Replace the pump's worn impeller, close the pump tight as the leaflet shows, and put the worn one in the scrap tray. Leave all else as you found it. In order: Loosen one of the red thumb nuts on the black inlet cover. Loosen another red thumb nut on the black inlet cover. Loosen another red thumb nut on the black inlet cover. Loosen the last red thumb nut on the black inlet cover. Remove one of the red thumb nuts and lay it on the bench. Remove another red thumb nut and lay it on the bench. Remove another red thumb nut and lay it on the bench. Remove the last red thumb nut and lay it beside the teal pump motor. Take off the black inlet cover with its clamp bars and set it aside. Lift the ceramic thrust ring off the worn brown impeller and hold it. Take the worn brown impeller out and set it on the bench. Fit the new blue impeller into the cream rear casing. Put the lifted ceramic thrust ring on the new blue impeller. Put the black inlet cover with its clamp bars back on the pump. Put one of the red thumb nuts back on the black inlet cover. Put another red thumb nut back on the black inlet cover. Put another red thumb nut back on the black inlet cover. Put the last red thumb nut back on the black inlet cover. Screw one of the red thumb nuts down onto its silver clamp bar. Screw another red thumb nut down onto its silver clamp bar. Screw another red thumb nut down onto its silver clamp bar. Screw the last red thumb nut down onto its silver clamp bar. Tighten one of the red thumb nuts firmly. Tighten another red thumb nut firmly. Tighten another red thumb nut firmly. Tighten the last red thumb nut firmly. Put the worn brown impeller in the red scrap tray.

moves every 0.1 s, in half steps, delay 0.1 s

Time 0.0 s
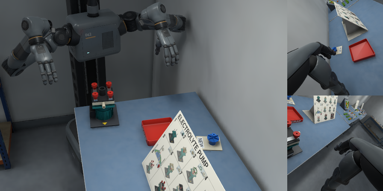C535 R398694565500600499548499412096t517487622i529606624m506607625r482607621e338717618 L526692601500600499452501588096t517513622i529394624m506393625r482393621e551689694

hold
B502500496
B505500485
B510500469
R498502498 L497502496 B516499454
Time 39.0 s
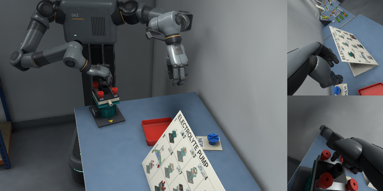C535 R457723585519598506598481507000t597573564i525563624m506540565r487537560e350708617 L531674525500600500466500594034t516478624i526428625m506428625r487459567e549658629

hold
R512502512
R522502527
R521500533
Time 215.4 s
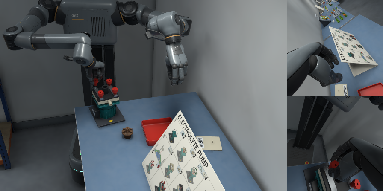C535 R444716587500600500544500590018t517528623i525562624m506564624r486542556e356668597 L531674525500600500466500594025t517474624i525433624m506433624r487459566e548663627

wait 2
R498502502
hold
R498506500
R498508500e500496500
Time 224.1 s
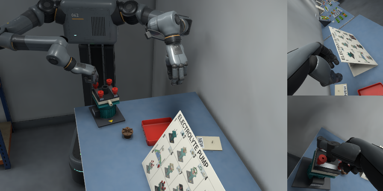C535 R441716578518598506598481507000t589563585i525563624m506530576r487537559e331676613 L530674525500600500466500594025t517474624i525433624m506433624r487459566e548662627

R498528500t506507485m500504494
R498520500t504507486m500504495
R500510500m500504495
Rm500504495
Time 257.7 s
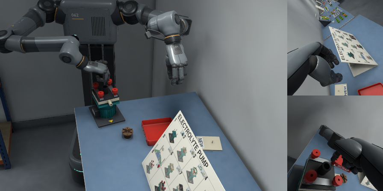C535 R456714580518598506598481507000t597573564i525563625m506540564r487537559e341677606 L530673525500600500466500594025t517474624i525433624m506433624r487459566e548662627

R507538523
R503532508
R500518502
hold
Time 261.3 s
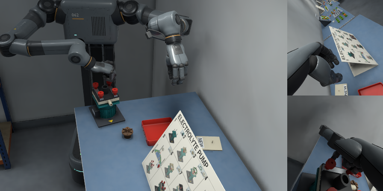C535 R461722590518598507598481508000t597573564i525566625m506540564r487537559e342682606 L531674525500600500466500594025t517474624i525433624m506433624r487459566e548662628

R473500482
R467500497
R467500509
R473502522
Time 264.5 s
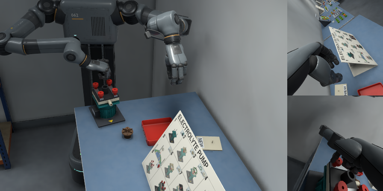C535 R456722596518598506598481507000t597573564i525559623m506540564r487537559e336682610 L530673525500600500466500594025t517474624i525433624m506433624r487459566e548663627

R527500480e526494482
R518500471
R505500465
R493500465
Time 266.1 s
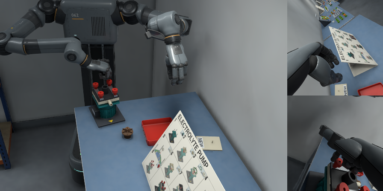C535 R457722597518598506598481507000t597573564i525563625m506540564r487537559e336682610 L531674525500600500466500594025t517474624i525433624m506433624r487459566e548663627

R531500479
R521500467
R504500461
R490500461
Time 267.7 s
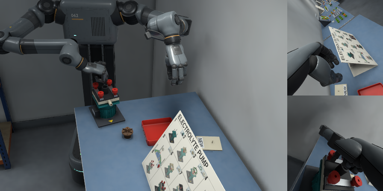C535 R452722591519598506598481507000t597573564i525560624m506540564r487537559e335680611 L530674524500600500466500594025t517474624i525433624m506433624r487459566e548663627

R519502536
R529502530
R536500511
R540500494
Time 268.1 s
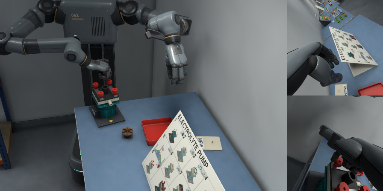C535 R456722597518598506598481507000t597573564i525563625m506540564r487537559e336681610 L531674525500600500466500594025t517474624i525433624m506433624r487459566e548663627

R531500477
R521500467
R507500463
R490498461
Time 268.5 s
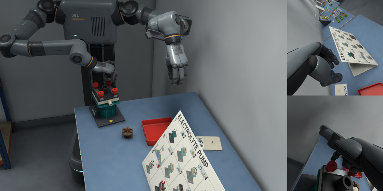C535 R462722591518598507598481507000t597573564i525563625m506540564r487537559e343682606 L531674525500600500466500594025t517474624i525433624m506433624r487459566e548663627

R475498467
R469496478
R478498489
hold
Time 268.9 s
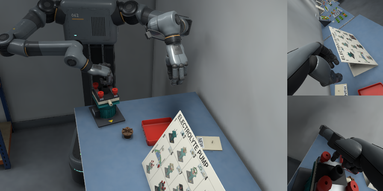C535 R457722585519598506598481507000t597573564i525563625m506540564r487537559e341681607 L531674525500600500466500594025t517474624i525433624m506433624r487459566e548663627

hold
R500500500
R500496500
R498482500
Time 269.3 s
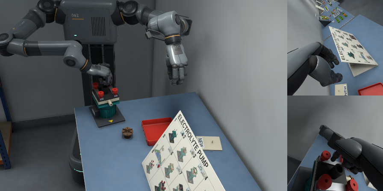C535 R457722585518598506598481507000t597573564i525563625m506540564r487537559e340681607 L531674525500600500466500594025t517474624i525433624m506433624r487459566e548663627

R498464500
R500454500
R502454502 L500500500
R500470502
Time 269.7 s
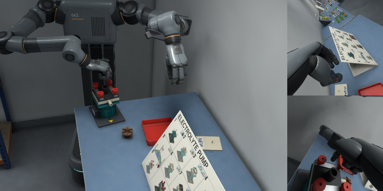C535 R457714585519598506598481507000t597573564i525563625m506540564r487537559e340678607 L531674525500600500466500594025t517474624i525433624m506433624r487459566e548663627

hold
hold
hold
R506502511497456507500t496488517i501506499m500503536r500503506
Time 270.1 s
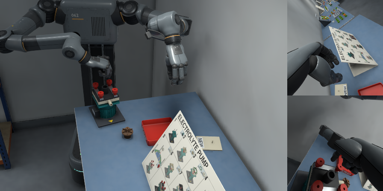C535 R457711585518598506598481507000t597573564i525563625m506540564r487537559e340677606 L531674525500600500466500594025t517474624i525433624m506433624r487459566e548663627

R514504526492412511500t488461539i501513500m500535560r500503508
R519504534490394512500t465448550m500538554
R519508532488392512500t437453543r500501503
R512516527485392508500t430471523i500502500e611484472
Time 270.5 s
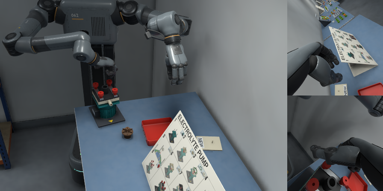C535 R459713590506600507576491564024t577531609i526575625m506569623r487540567e354677600 L531674524500600500466500594025t517474624i525433624m506433624r487459566e548663627

R507522521484400504500t451488508e596480482
R502514514490438503500t477499500e561488491
R501504504496478503500t494502500i500499500m500499500
Rt500521497i499488498m500489497r500500498
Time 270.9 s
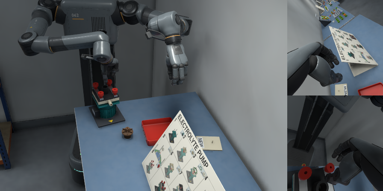C535 R461716594500600500529500596045t517514624i526575625m506575625r487540567e373674595 L531674525500600500466500594025t517474624i525433624m506433624r487459566e548663627

R498500500t500502500i500501500m500501500r500500499
R500502500t500501500i500499500m500499500r500500501
R502512500t499499501i500498501m500497501r500500501
R502522500i500496500m500496500
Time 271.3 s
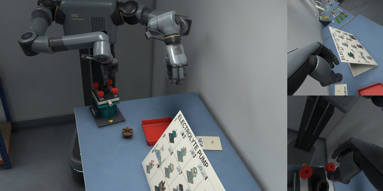C535 R460717594500600500529500596035t517520624i526572624m506571624r487540567e374674595 L531674525500600500466500594025t517474624i525433624m506433624r487459566e548663627

R502524500t500505500i500496500m500495500
R500518500t500505500i500495500m500495500
R500510500t500505500
R500504500500498500500t500505500i500496500m500495500
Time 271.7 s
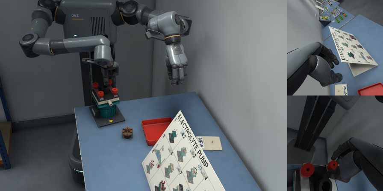C535 R461721594500600500529500596024t517525624i525566625m506566625r487540567e374676596 L531674524500600500466500594025t517474624i525433624m506433624r487459566e548663627

Rt500504500i500501500m500501500
Rt501508498i500496499m500496499r500500499
R498500498500498500500t502518494i499491497m500492496r500500497
Rt502525491i499486496m500487495
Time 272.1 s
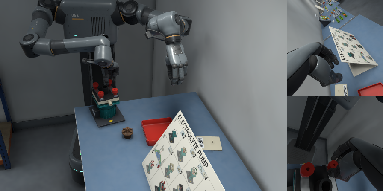C535 R461721594500600500528500596020t517528624i525565625m506565625r487540566e374676596 L531674525500600500466500594025t517474624i525433624m506433624r487459566e548663627

Rt502523492r500500497
Rt502523492i499486496m500487495r500500497
Rr500500497
R500500500r500500497
R500500500500504500500
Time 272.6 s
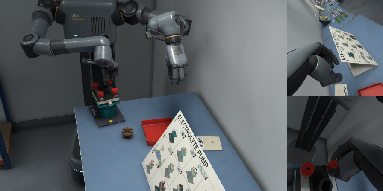C535 R461721594500600500527500596018t517529623i525564624m506564624r487540562e375676596 L531674525500600500466500594025t517474624i525433624m506433624r487459566e548663627

R500500500500520500500r500500497
R500500500500542500500
R500500502498564500500
R500500502498580500500r500501499e423502513
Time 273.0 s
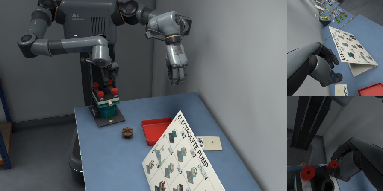C535 R461721594500600500542500591018t516529623i525564625m506563624r487540559e370677596 L531674525500600500466500594025t517474624i525433624m506433624r487459566e548663627

R500500502500588500500
R500500502500588500500
R502502502500588500500t504524491r500501499
R502502502500590500500
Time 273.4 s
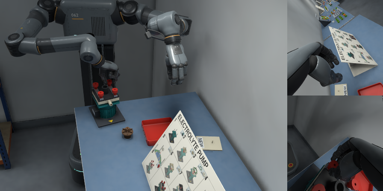C535 R461721594499600500588501548018t516529623i525564624m506563624r487541558e355677599 L530674525500600500466500594025t517474624i525433624m506433624r487459566e548663627

R502502502500590500500
R503502504500588500500
R503502504500588500500
R502502502500590500500
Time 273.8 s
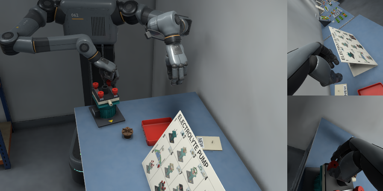C535 R461721594500600500599500483018t515529623i525563624m506563624r487542557e347678603 L530674525500600500466500594025t517474624i525433624m506433624r487459566e548663627

R502500502500590502500
R502500502498584502500t507525491r500501500
R502500502498552502500
hold
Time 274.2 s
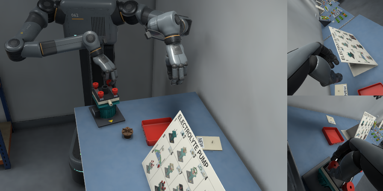C535 R461721594501600500564499423018t514529623i525563624m506564624r486542557e355687602 L531674524500600500466500594025t517474624i525433624m506433624r487459566e548663627

R500500502500504502500
hold
hold
R502500502500498502500t506519494i499491497m500491496
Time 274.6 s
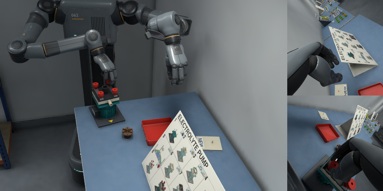C535 R461721594501600500561500421018t514529623i525563624m506563624r486543557e356687602 L530674524500600500466500594025t517474624i525433624m506433624r487459566e548663627

R502500502500496502500t502507499i500497499m500497499
R502500502500494502500t500499500i500501500m500501500
R502500502500494502500t500499500i500501500m500501500
R501500504500494502500t500499500i500502500m500502500
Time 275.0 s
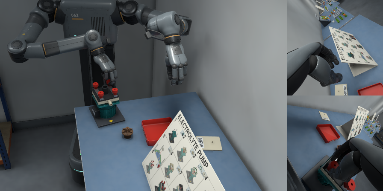C535 R461721594501600500564500423020t514527623i525563624m506564625r486543557e355687602 L530674524500600500466500594025t517474624i525433624m506433624r487459566e548663627

R500500502500494500500t500499500i500503500m500502500
Rt501495500i501506500m500505500r500499501
Rt502493500i501507500m500507499r500499505
Rt502495500m500506500r500497507
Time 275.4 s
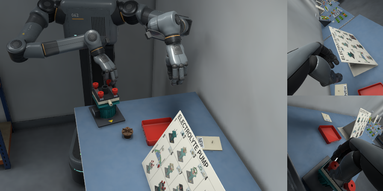C535 R462721594501600500566499425026t514525623i525567624m506568625r486543557e355687602 L531674525500600500466500594025t517474624i525433624m506433624r487459566e548663627

Rt502498500i500503500m500503500r500498507
Rr500499505
Ri500501500r500500503
hold
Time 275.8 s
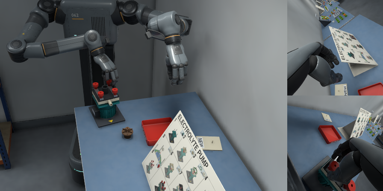C535 R462721594500600500566500425036t516520623i526572624m506573625r487540565e355687602 L531674525500600500466500594025t517474624i525433624m506433624r487459566e548663627

Rt500502500i500498500m500498500r500500501
Rt500505500i500496500m500495500
R498500502i500496500
Rt500504500i500496500m500495500
Rt500504500i500496500m500495500
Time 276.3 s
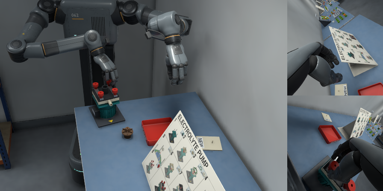C535 R461721595500600500566500425029t517524623i526570624m506570625r487540566e355687602 L531674525500600500466500594025t517474624i525433624m506433624r487459566e548663627

Ri500496500m500495500
Rt500503500i500496500m500500499
Rt500504500i500496500m500501499
Rt500499500i500496500
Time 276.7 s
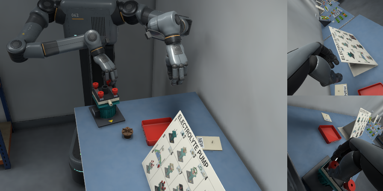C535 R461721594500600500566500425022t517527624i525565625m506567625r487540566e355687602 L531674524500600500466500594025t517474624i525433624m506433624r487459566e548663627

Rt500503500i500499500m500498500
R500500500500498500500t501512497i500495498m500493498r500500498
Rt502515496i499493498m500492498r500500497
Rt502516495i499492497m500492497
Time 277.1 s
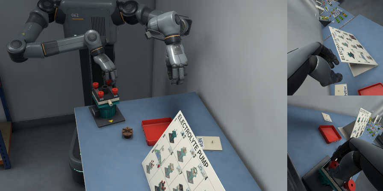C535 R461721595500600500567500425020t517529624i525564625m506567624r487540566e354687602 L531674525500600500466500594025t517474624i525433624m506433624r487459566e548663627

Rt502517494m500492497r500500497
Rt502518494i499491497m500490497r500500497
hold
Rt502519494r500500497
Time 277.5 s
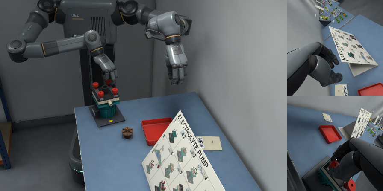C535 R461721595500600500567500426018t517530623i525563624m506566624r487540562e354687602 L531674525500600500466500594025t517474624i525433624m506433624r487459566e548663627

Ri499491497m500490496
Ri499490497r500501497
Rt502520493m500489496
R500500500500510500500t502521493r500501498
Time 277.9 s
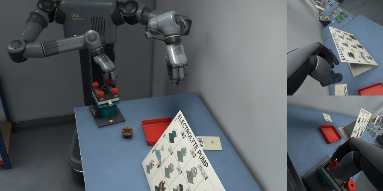C535 R461721595500600500567500426018t517530623i525562624m506566624r487541559e354687602 L531674525500600500466500594025t517474624i525433624m506433624r487459566e548663627

R500498500500526502500r500501499
R500498500500546502500t503522493r500501499
R500500500500560500500t504523492i499489497m500487495r500501499
R498500500500566500500t505525491i499489496r500501499e562518495
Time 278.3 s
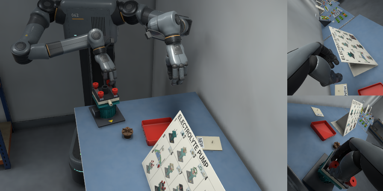C535 R462721595500600500541500409018t514530623i525562624m506567625r487542557e362690602 L531674525500600500466500594025t517474624i525433624m506433624r487459566e548663627

R498500500500568502500t506525491e565498488
R498500500500552502500e553484488
R496498501498524502500
Rt508525491m500486494
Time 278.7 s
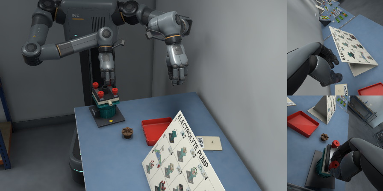C535 R462721594500600500507500400018t513530623i525562624m506567625r486543556e371689600 L531674524500600500466500594025t517474624i525433624m506433624r487459566e548663627

hold
R498500500500500500500
hold
Rt509525491
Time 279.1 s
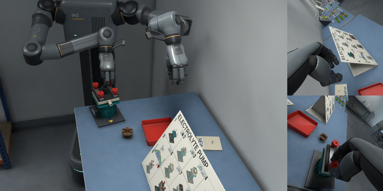C535 R462721594500600499506499400018t514530623i525562624m506567624r486543556e372689600 L531674525500600500466500594025t517474624i525433624m506433624r487459566e548663627

hold
hold
R496498503500498500500t504514496i499494498m500492497e495492497
R496498503502496500500t500501500i500499500m500499500e491482493
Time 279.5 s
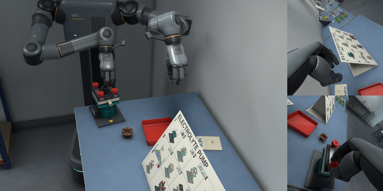C535 R462721594500600499507499400018t515530623i525562624m506566624r486543556e372689600 L531674524500600500466500594025t517474624i525433624m506433624r487459566e548663627

R496498501502496500500t499499500i500501500m500501500e491478493
R496500501500496500500t500498500i500501500m500501500e491480493
R496500503500496500500t500498500i500502500m500502500e493486495
R498500500500496500500t500495500i500504500m500504500r500499502
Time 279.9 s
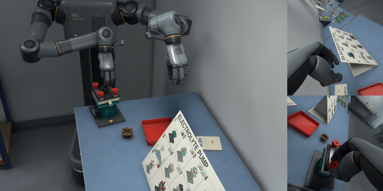C535 R462721595500600500510500401021t514528623i525564624m506568625r486543556e371685598 L531674525500600500466500594025t517474624i525433624m506433624r487459566e548663627

R500500498500496500500t501493500i501508500m500506500r500499505
Rt502494500m500504500r500497506
R498500500m500502500r500498506
Ri500502500r500499505
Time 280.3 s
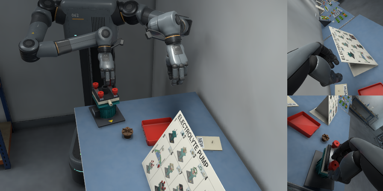C535 R462721594500600500513500401034t516522623i526571624m506573624r487540561e370684598 L531674525500600500466500594025t517474624i525433624m506433624r487459566e548663627

Rr500500504
hold
hold
Ri500501500
R498494500500496500500t501497500i500503500m500503500
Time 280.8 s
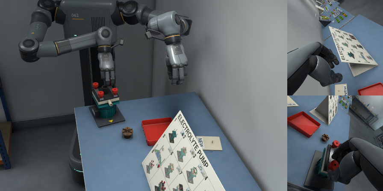C535 R462721595500600500513500401035t516521623i526572624m506573624r487540566e370684598 L531674525500600500466500594025t517474624i525433624m506433624r487459566e548663627

R498478498500486500500
R497466492502464500500m500502500
R493470483502430500500t500499500
R490480473502406498500
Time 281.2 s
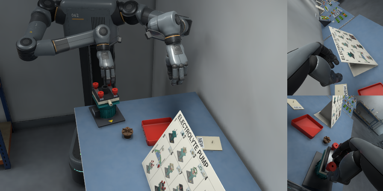C535 R461717594500600500526500403041t517518623i526575624m506576624r487540566e366681598 L531674525500600500466500594025t517474624i525433624m506433624r487459566e548663627

R487488468502398498500e406466522
R487492466500400498500e428464521
R489494467500406498500e453458513
R491498469502410498500e476452503
